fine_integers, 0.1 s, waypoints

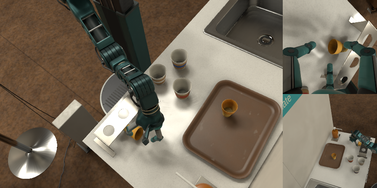R 316 541 986, 26 -24 -93, -7 -97 23, 84, tips 0 -50 153, 44 25 152, -43 25 152. Camera 467 841 1830, -28 -42 -86, -63 76 -17
31561,54056,98619,28710,-567,3950,8402,0,-5040,15262,4356,2515,15242,-4350,2511,15241

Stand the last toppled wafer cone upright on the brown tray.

31601,54085,98095,28751,-366,4250,8477,0,-5059,15264,4449,2591,15221,-4445,2589,15220
